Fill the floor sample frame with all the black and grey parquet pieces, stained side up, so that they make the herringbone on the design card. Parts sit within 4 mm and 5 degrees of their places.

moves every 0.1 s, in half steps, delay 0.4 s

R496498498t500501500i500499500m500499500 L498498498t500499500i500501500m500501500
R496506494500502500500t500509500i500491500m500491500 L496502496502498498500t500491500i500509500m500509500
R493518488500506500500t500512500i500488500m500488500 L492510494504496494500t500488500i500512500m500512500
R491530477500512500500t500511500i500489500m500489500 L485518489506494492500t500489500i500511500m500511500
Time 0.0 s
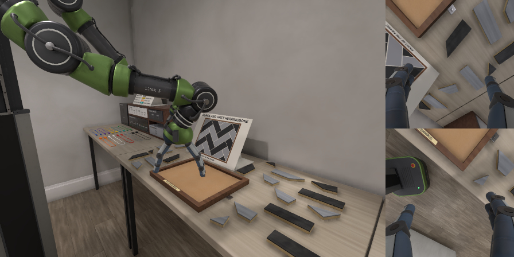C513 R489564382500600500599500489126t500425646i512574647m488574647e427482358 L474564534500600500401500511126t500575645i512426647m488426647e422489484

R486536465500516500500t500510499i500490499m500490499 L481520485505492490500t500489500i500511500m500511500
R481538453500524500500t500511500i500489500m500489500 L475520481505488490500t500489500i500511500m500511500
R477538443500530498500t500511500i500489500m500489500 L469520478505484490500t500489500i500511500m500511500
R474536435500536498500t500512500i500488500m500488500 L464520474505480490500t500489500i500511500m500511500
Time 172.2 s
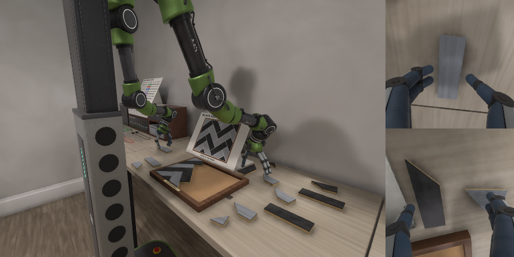C513 R578603467507599490559488420126t500425645i512574647m488574647e515510421 L447601561503600502424503435059t500539646i512462647m488462647e420516500

R507500488
R511498483
R513498481
R515498479
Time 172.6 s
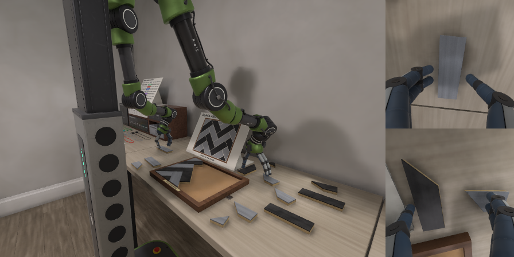C513 R579604466507599490559488420126t500425645i512574647m488574647e515510421 L447601561503600502424503435059t500539646i512462647m488462647e420516500

R513498479
R511498479
R509498481
R507498486
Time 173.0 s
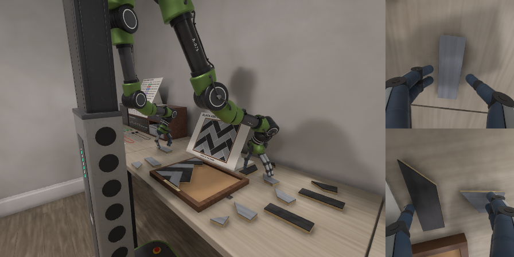C513 R580604464507599490559488420126t500425645i512574647m488574647e516510420 L447601561503600502424503435059t500539646i512462647m488462647e420516500

R503498490
R502498494
hold
hold
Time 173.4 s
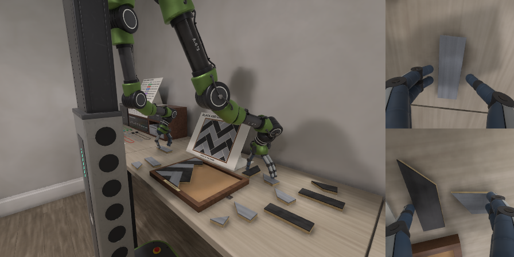C513 R583604461507599490559488420126t500425645i512574647m488574647e518509420 L447601561503600502424503435059t500539646i512462647m488462647e420516500

hold
R496494500
R494486502
R494478502
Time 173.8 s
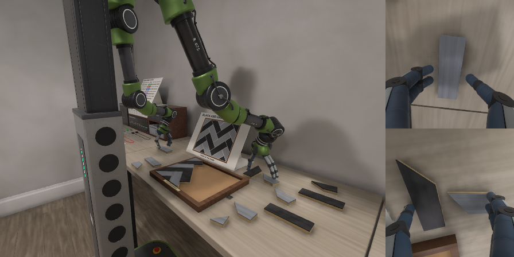C513 R584604459507599490559488420126t500425645i512574647m488574647e518509419 L447601561503600502424503435059t500539646i512462647m488462647e420516500

R496474502
R498480500
hold
hold
hold
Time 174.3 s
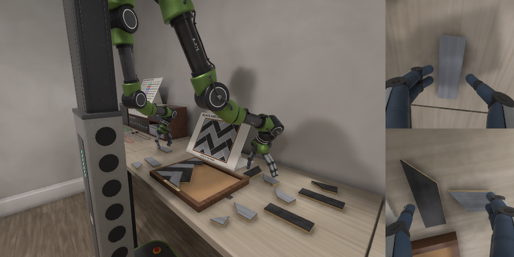C513 R583601460507599490559488420126t500425645i512574647m488574647e517510419 L447601561503600502424503435059t500539646i512462647m488462647e420516500

R496500500t500504500i500496500m500495500
R494500502500498500500t500512500i500488500m500488500
R490500507502496502500t500512500
R486500509504496502500t500511499i500489499m500490499
R483500513504496504500t500511500i500489500m500489500
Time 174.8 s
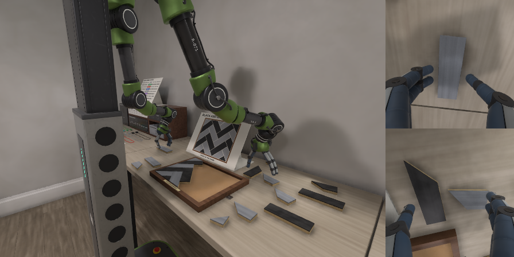C513 R583600460507599490559488420126t500425645i512574647m488574647e516510418 L447601561503600502424503435059t500539646i512462647m488462647e420516500

R481502515506496504500t500511500i500489500m500489500
R481500517506494504500t500512500i500488500m500488500
R479500515506494504500t500511500i500488500m500489500
R479500515504496504500t500511500i500488500m500489500
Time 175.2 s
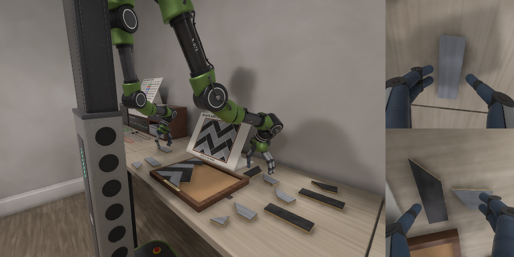C513 R582600461507599491560489421107t500438646i512561647m488562647e515510419 L447601561503600502424503435059t500539646i512462647m488462647e420516500

R481500513504496504500t500511500i500489500m500489500
R487500511504498504500t500504500i500498500m500497500
R490500507t500502500i500498500m500498500
R494500502502498502500t500502500i500498500m500499500
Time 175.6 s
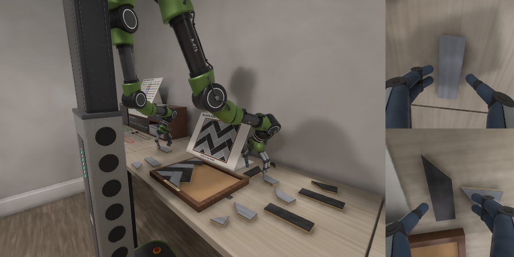C513 R578600465504600495563493423076t500453646i512546647m488546647e514511419 L447601561503600502424503435059t500539646i512462647m488462647e420516500

Rt500506499i500495499m500496499
Rt500501500i500499500m500499500
R500498498t500504500i500497500m500496500
Rt500499500i500500501m500499500
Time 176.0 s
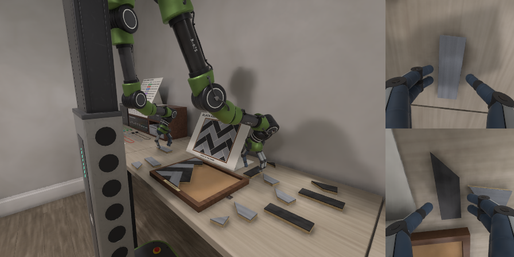C513 R576601466503600497564496423063t500460646i512540647m488540647e514511419 L447601561503600502424503435059t500539646i512462647m488462647e420516500

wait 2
L498504500
L498510500
Ri500500499 L498516500
L500522500
L500520500
